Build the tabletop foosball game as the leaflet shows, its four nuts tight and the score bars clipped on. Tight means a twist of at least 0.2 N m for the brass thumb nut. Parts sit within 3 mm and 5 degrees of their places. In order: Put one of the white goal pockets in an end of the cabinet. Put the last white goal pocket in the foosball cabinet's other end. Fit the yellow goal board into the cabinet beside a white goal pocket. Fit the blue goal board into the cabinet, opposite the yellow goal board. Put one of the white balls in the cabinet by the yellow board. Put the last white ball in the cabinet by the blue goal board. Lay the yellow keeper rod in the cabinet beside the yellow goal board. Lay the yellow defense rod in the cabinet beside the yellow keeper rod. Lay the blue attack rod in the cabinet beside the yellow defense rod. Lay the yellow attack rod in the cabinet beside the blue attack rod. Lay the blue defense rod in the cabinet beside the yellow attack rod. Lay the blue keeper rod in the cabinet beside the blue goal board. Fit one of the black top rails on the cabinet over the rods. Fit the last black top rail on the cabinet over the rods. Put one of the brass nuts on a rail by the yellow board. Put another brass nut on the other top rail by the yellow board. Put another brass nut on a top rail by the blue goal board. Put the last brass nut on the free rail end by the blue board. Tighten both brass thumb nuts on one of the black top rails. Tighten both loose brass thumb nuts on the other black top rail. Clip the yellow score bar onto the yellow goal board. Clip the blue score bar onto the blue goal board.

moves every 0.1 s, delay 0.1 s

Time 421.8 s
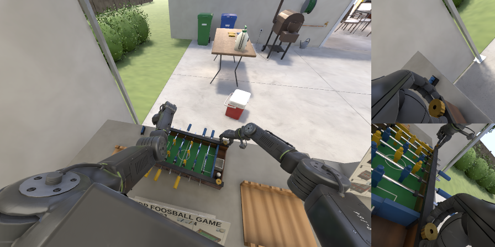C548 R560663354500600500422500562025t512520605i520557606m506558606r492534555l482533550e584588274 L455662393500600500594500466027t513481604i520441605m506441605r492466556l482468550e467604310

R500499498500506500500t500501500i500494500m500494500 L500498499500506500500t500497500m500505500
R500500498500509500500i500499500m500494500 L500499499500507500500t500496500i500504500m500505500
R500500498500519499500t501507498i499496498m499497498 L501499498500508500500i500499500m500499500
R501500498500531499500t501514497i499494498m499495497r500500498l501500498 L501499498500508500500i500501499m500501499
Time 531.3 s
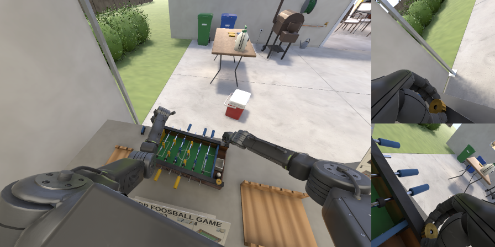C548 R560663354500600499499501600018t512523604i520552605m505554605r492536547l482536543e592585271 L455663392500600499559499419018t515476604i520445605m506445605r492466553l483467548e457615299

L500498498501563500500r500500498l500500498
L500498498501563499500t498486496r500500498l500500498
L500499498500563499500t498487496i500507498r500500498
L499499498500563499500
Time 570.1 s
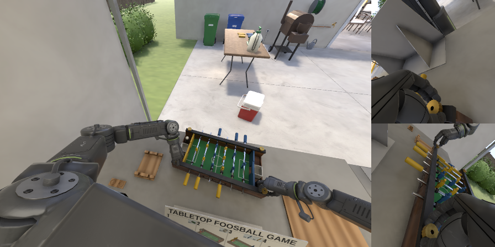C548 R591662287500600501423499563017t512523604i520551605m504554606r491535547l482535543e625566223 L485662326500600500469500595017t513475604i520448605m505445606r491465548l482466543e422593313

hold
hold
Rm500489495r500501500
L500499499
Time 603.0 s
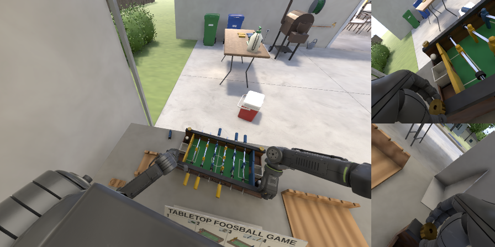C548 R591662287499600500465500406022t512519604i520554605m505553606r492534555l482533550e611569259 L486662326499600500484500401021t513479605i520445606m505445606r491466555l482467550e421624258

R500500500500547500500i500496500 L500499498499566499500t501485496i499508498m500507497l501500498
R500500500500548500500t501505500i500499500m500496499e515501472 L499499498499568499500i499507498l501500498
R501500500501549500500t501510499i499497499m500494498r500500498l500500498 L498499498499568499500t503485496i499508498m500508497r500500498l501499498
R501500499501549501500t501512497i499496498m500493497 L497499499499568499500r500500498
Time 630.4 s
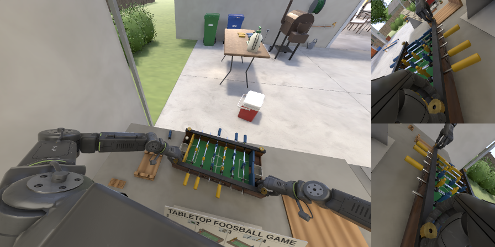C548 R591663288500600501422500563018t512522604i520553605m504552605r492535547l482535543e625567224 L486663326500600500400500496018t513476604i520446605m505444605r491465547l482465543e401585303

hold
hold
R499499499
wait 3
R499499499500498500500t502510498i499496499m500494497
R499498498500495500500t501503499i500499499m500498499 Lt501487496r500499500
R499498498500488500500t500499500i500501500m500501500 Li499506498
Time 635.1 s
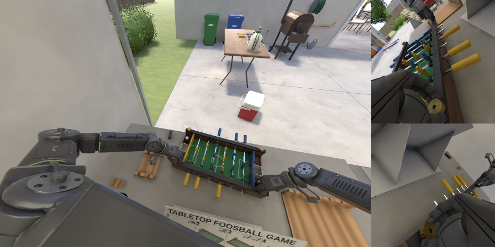C548 R591663288501600500400501507017t511523604i520553605m506552604r492534550l482533545e622569235 L486663326500600500400500496018t513475604i520446605m506444605r492464547l482465543e401585303

R499498498501547502500t506515496i499492498r500501498l500501499
hold
R498498498501510501500
hold
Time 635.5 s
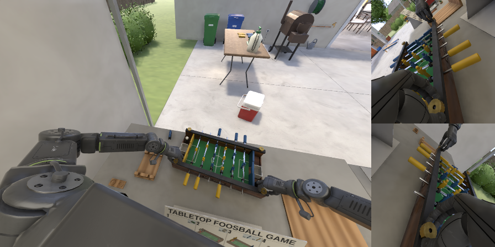C548 R592663288500600500421500561017t511523604i520554605m506552604r492534548l482534544e624567225 L486663326500600500400500496018t513475604i520446605m506444605r492464547l482465543e401585303

hold
Rr499501499l500501499
R499499499
hold
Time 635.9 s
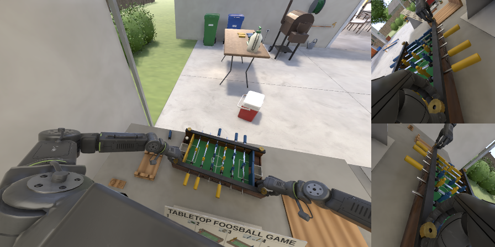C548 R592663288500600501423500563017t511523604i520554606m506553604r492535547l482534543e625567224 L486663326500600500400500496018t513475604i520446605m506444605r492464547l482465543e401585303

Rt507515496i498491497
hold
R499499499500500500500
hold
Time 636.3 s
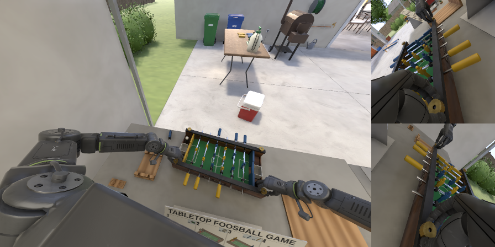C548 R592663288500600501422499563017t513523604i520554606m506552604r491535547l482535543e625567224 L486663326500600500400500496018t513475604i520446605m506444605r492464547l482465543e401585303

hold
hold
R498498498500497500500t503511497i499493498m499497499
R497498497500494500500t501503500i500498500m500499500
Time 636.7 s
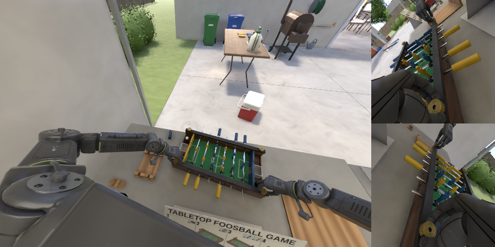C548 R592663288500600501423499563018t514523604i520554606m506552604r491535547l482535543e625567224 L486663326500600500400500496018t513475604i520446605m506444605r492464547l482465543e401585303

R497497497500487500500t500499500i500501500m500501500
R497497497500479499500t500499500i500501500m501501500
R498497497500464499500t501498500i500502500m500502500
R498497498500450500500t501498500i500502500m500502500e493508530
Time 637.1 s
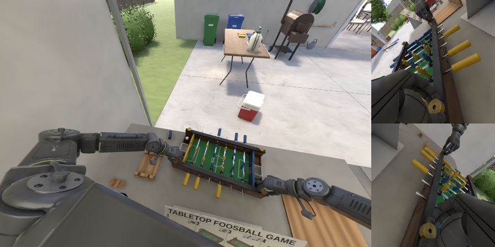C548 R591663288500600501414500550022t513521605i520556606m506554605r491535547l482535543e624568225 L486663326500600500400500496018t513475604i520446605m506444605r492464547l482465543e401585303

R500498499500440500500t500494500i500507500m500507500r500500501l500500501
R500499500500435500500t499494500i500508500m500510500r500500503l500499503
R500499500500434500500m500508500r500499503l500498505e483506549
R500499499499434500500r500499505l500499503
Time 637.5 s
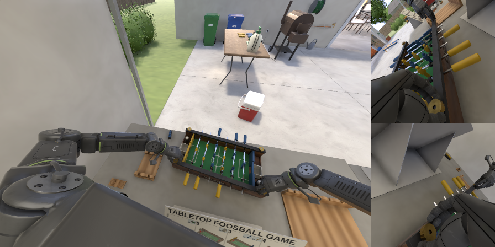C548 R591662287500600501401500487035t513516605i520563606m505563605r491535549l482534545e622570235 L486663326500600500400500496018t513475604i520446605m506444605r492464547l482465543e401585303

R500499499499434500500
R500500499499434499500i500500499r500500503l501500501e478500544
R500501499500433499500e476493546
R500501500500437499500r500500502l500500501
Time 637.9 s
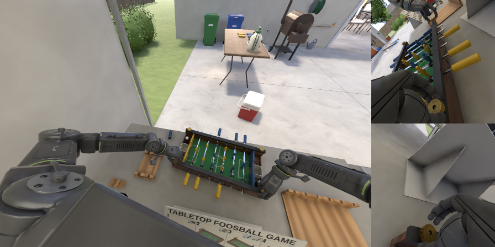C548 R591663287499600501435500424038t513514605i520565605m505565605r491534553l482533547e616572249 L486663326500600500400500496018t513475604i520446605m506444605r492464547l482465543e401585303

R500500500499454499500l500500501e482491531
R500500500499474499500l500500501
Rl501500501
Rl501500501
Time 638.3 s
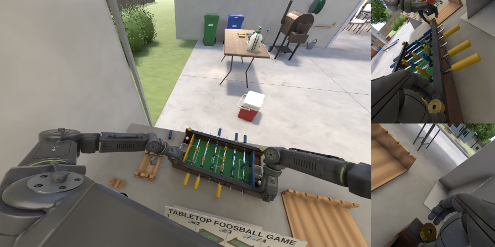C548 R592663287499600500478499402038t513514605i520565605m505565605r491534555l482533549e611569260 L486663326500600500400500496018t513475604i520446605m506444605r492464547l482465543e401585303

hold
R500499499l500500501
Rt500505500i500496500m500495500
R500499500501502500500
R500499500501503500500t500506500i500496500m500495500
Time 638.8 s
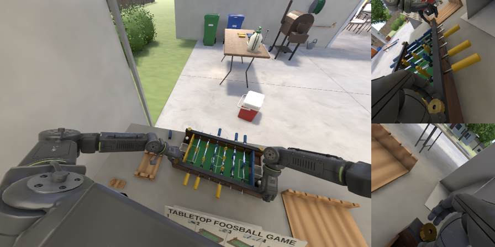C548 R591663287499600499480499402034t513516605i520563605m505562605r491534555l482533550e610569260 L486663326500600500400500496018t513475604i520446605m506444605r492464547l482465543e401585303

R500500500500504500500t500505500i500496500m500495500
R499500499500504500500t499505499i500496500m500495500 Lm500508497
R499500499500504500500t499505499i500496500m500495500
R499499498500504500500t499500500i500496500m500495500
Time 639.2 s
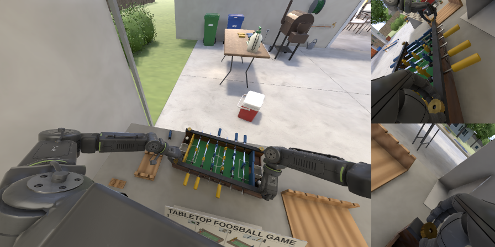C548 R592663287499600500476500403023t513522605i520558605m505556605r491534555l482533550e610569260 L486663326500600500400500496018t513475604i520446605m506444605r492464547l482465543e401585303

R500499498500504500500i500496500m500497500
R500499498500505500500i500496500m500501500
R500500499500507500500i500496500
R499500499500518500500t500503499i500501500m500498499
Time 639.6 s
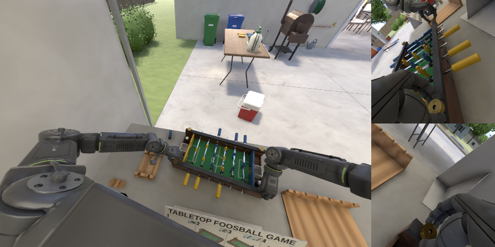C548 R592663287499600500472500404022t512520605i520554605m505555606r491534555l482533550e611569259 L486663326500600500400500496018t513475604i520446605m506444605r492464547l482465543e401585303

R499499499500537500500t501508498i500499499m500495498
R499499500500553500500t501509498i499498499r500500498l500500498e515503475
R500499500500563500500i499496499l501500498
R501499500500566500500t503510498i499495499m500496499r500500498
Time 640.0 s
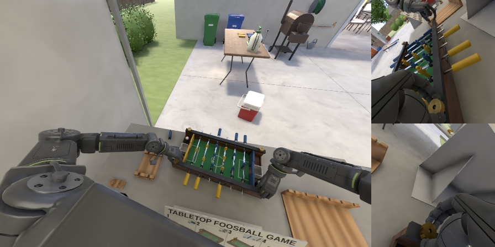C548 R591663287500600500435500424019t511522604i520555605m506553605r491534554l482533549e614571254 L486663326500600500400500496018t513475604i520446605m506444605r492464547l482465543e401585303

R501499499501568500500t504511498i499494499r500500498l501501498e521497456
R501499499501568500500t504512497i499494498m499496499r500500498
R501499499501568500500t504513497i499493498m499495499r500500498l500500498
R500499499500568501500t505514496i499492497m499494498r500500498l500500498
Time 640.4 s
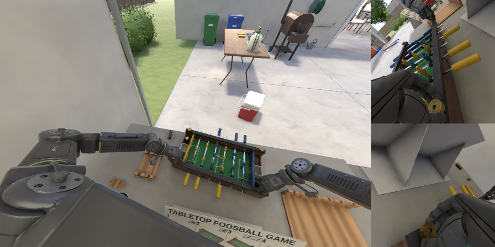C548 R591663288501600500401501488018t511523604i520554605m505553605r492534552l482534547e620570241 L486663326500600500400500496018t513475604i520446605m506444605r492464547l482465543e401585303

R500499499501568501500r500500498
R500499499501557501500m500495498r500500498l500500498
R499498499501537501500t504514496r500501498
hold
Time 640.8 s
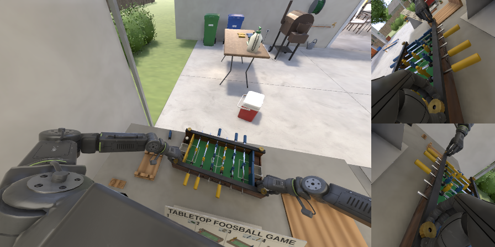C548 R592663288501600500417501556017t512524604i520554605m505552605r492534549l482534544e624568227 L486663326500600500400500496018t513475604i520446605m506444605r492464547l482465543e401585303

hold
Rr500501498l500501499
hold
Rt503511497i499494498m500497498r500501499
R498498499500498500500t501504499i500498499m500499499r500500501
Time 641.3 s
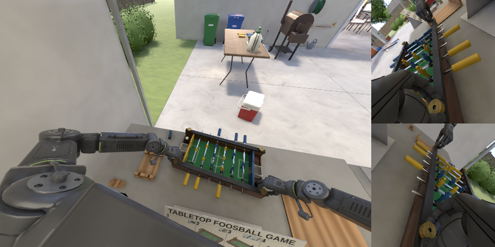C548 R592663288500600500422500563017t512523604i520554605m505552605r492536547l482535543e625567225 L486663326500600500400500496018t513475604i520446605m506444605r492464547l482465543e401585303

R498498499500494500500t500499500i500501500m500501500l500499501
R498497499500487500500t500499500i500501500m500501500r500499501
R498497499500479500500t500499500i500502500m500502500
R499497499500464500500t501498500i500503500m500503500
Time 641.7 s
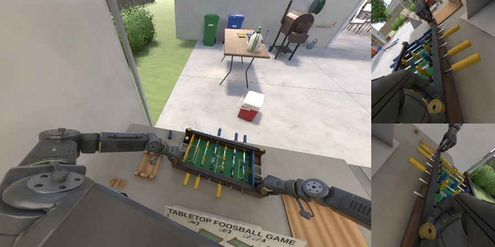C548 R591663288500600500417500556021t511521604i520555605m505553605r492535548l481534544e624567225 L486663326500600500400500496018t513475604i520446605m506444605r492464547l482465543e401585303

R500498498500450500500t501495499i500506500m500507500r500500501l501500501e493508528
R500498499500440500500t501493500i500507501m500511501l501499502
R500499499500436500500t501495500m500509500r500499505l501499504e486507547
R500499500500435500500i500503500m500505500
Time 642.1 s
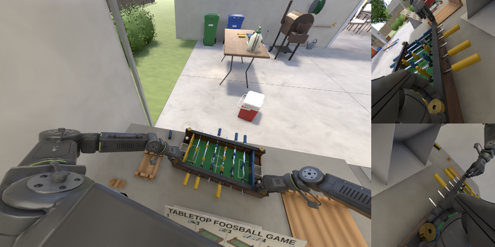C548 R592662288500600501400500506034t512515604i520562605m505562605r492535549l482533545e623570232 L486663326500600500400500496018t513475604i520446605m506444605r492464547l482465543e401585303

R500499499500434500500i500502500r500500503
R500499499500434500500r500500502l500500501e479502546
R499500499499434499500r500500502l500500502
R499501499499434499500e475492548
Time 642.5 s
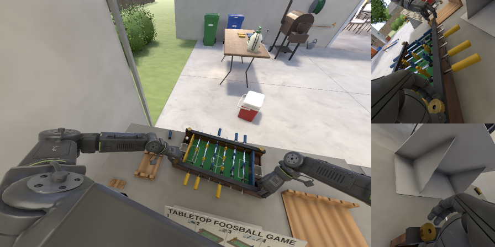C548 R591662287499600501422500437038t513514604i520565605m505565605r492534554l482533548e618572246 L486663326500600500400500496018t513475604i520446605m506444605r492464547l482465543e401585303

R500501500500437499500
R500500499500454499500
R501500499500474499500
hold
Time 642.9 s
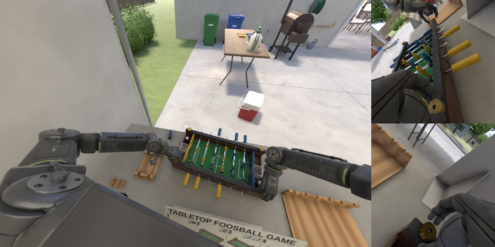C548 R591663287498600500475500403038t513514604i520565605m505565605r492534555l482533550e612570258 L486663326500600500400500496018t513475604i520446605m506444605r492464547l482465543e401585303

hold
hold
Li499506499
R499499499t500505500i500495500m501496500
R499499498500502500500
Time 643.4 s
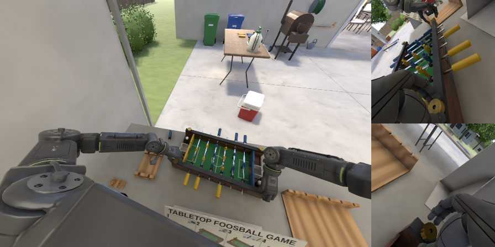C548 R592663287499600500480500402038t513514604i520565605m505565605r492534555l482533550e611569260 L486663326500600500400500496018t513475604i520446605m506444605r492464547l482465543e401585303

R498499498500503500500t500505500i500494500m500496500
R498500498500504500500t500504500i500494500m500496500
R499500499500504500500t500504500i500494500m500496500
R500500499500504500500i500494500m500496500
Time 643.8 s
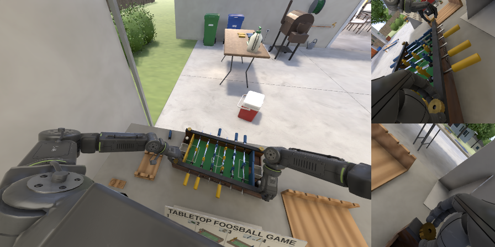C548 R591663287499600500477500403026t513519604i520557606m505559605r492534555l482533550e611569259 L486663326500600500400500496018t513475604i520446605m506444605r492464547l482465543e401585303

R500500499500504500500t500499500i500494500m500496500
R500499499500504500500i500499499m500496500
R500500499500505500500m500496500e499499502
R500500499500507500500i499500499m500496500
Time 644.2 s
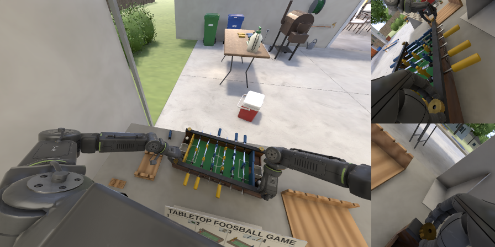C548 R591663287499600500472500404023t513519605i521554606m505554605r492534555l482533550e611570259 L486663326500600500400500496018t513475604i520446605m506444605r492464547l482465543e401585303

R500500500500518500500m500498500
R500500500500536500500t500506499i499497500m500498499
R501500500500553500500t501512498i499495499m499496498r500500498l500501498e515504475
R501500500500563500500t501516496i499492498m499493497l501500498
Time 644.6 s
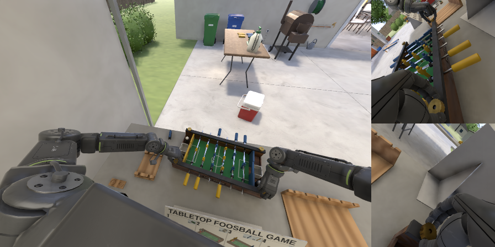C548 R591663287499600500449500414021t513520604i520554605m506554605r492534555l482533550e612570257 L486663326500600500400500496018t513475604i520446605m506444605r492464547l482465543e401585303

R501499500500567500500r500500498l501500498
R500499500500568500500i499491497m500491497r500500498l501500498e521498455
R500499500500568500500m500492497r500500498l500500498
R500499500501568500500r500500498l500500498e517494455
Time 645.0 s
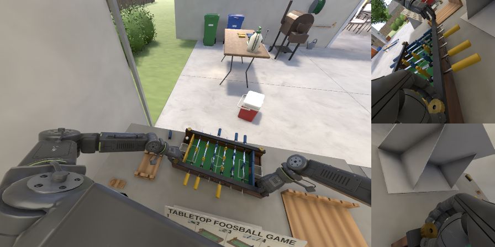C548 R591663288500600500405500470018t512523604i521553605m505553605r492534552l483533547e619571245 L486663326500600500400500496018t513475604i520446605m506444605r492464547l482465543e401585303

R500499500501568500500r500500498l500500498
R501499500501568500500
R500499500501556501500r500500498l500501498
R500499500501536501500
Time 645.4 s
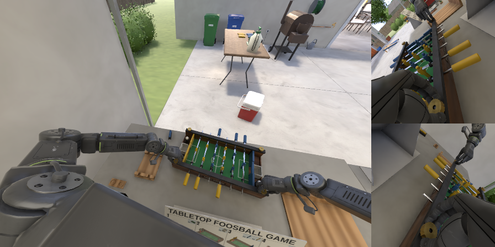C548 R592664288501600500410501544018t512523604i521553605m505553605r492534550l482533545e624568231 L486663326500600500400500496018t513475604i520446605m506444605r492464547l482465543e401585303

Rr500501498
hold
hold
hold
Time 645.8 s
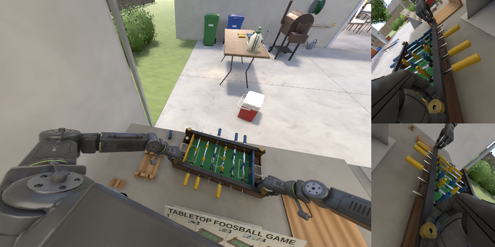C548 R592664288500600500422500563018t512522604i521553605m505552605r492535548l482534543e625567226 L486663326500600500400500496018t513475604i520446605m506444605r492464547l482465543e401585303

R500498499501498500500t502510497i498493498m500495498l500501500
R500498499501495500500t501504499i499498499m500498499l500501500
R500498499500488500500t500499500i500501500m500501500l500499500
R499498499500479500500i500501500m500501500l500499500
R499497499500464500500t499498500i500501500m500502500
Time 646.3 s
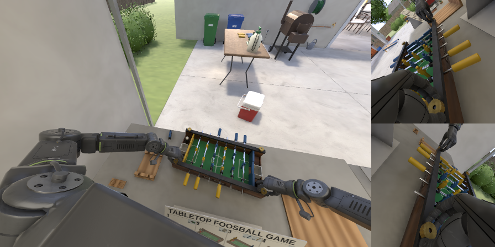C548 R592663288500600501418500557021t513521604i521555605m505554605r492535548l482534543e625567226 L486663326500600500400500496018t513475604i520446605m506444605r492464547l482465543e401585303

R499497499500450500500t499498500i500502500m500502500 Lt502487496m499508496
R498498498500440500500t499494500i500506500m500507500r500500501l500500501e489510540
R499498499500435500500t500493500i500508500m500509500r500500503
R499498499500434500500t500495500i499507500r500499503l500499504
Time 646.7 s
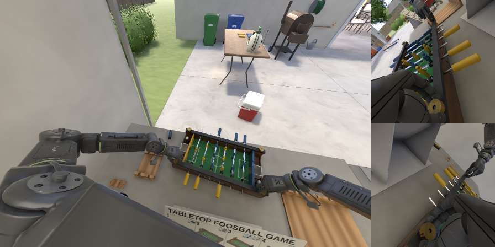C548 R591663288500600501400500506029t512517604i521559605m505558605r492535548l482534544e623570232 L486663326500600500400500496018t513475604i520446605m506444605r492464547l482465543e401585303

R499498499499434500500e480504549
R499499499499434499500m501502500r500498503
R499500500499434499500
R499501500500434499500r500500502l501500501e477495543
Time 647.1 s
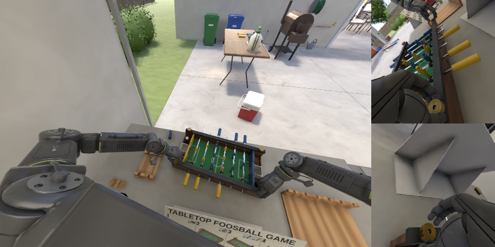C548 R591663288499600501422500437038t512514604i520564605m505564605r492533552l482533547e617572247 L486663326500600500400500496018t514475604i520446605m505444605r492464547l482465543e401585303

R499501499500437499500r499501503l501500503e477489542
R499500499500454499500r500500501l500500501
R500499499499474499500r500500501l500500501
Rr500500501l500500501
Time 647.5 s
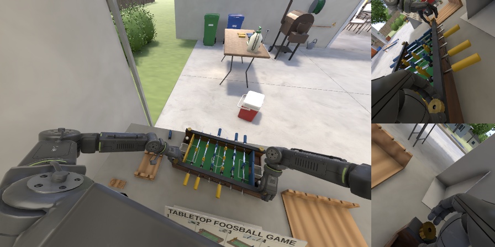C548 R591663287499600501475500403039t512514604i520565605m506565605r492533555l482533549e611569259 L486663326500600500400500496018t514475604i520446606m506444605r492464547l482465543e401585303

hold
hold
hold
R500500499500501499500t500505500i500495500m500495500
R500500498500502500500
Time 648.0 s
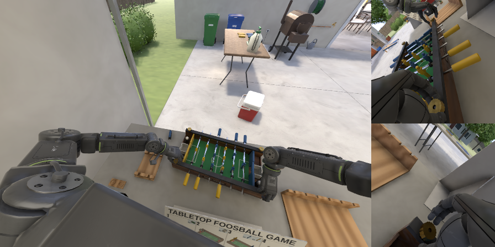C548 R591663288499600500479499402038t512514604i520564605m506565605r492533556l482532550e610569261 L486663326500600500400500496018t514475604i520446606m505444605r492464547l482465543e401585303

R500500498500503500500i500495500m500495500
R500499498500504500500t500504500i500495500m500495500
R500499498500504500500i500495500m500495500
R500499499500504500500t500504500i500495500m500495500
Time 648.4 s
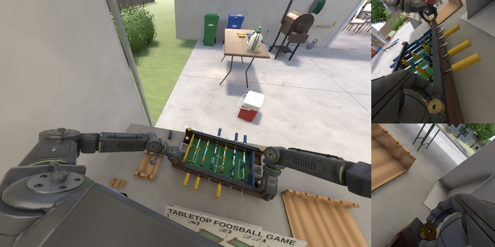C548 R591663287499600500476499403026t512519604i520558605m506558605r492533556l482532550e610569260 L486663326500600500400500496018t514475604i520446606m505444605r492464547l482465543e401585303

R500500499500504500500t500504500i500495500m500495500
R500501499501504500500t500499500i500495500m500495500 Lt500487496i498507497m500507497
R500501499501506500500t501500500i500499500m500499500
R500500499500511500500t501506499i499497499m500498499r500500499l500500499
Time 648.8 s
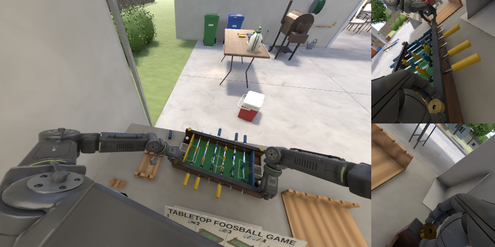C548 R591663287499600500472500404021t512520604i520553606m506553606r492533556l482532550e611569260 L486663326500600500400500496018t513475604i520446605m506444605r492464547l482465543e401585303

R500500500500527500500t502513497i499495498m499496498r500500498l500500498
R499500500500545500500t502517496i499493498m499493497r500500497l501500498e513503478
R499500500500559500500t502515496l501500498
R500499500500566500500t502515496i499492497m500493497r500500497l501501498e520500464
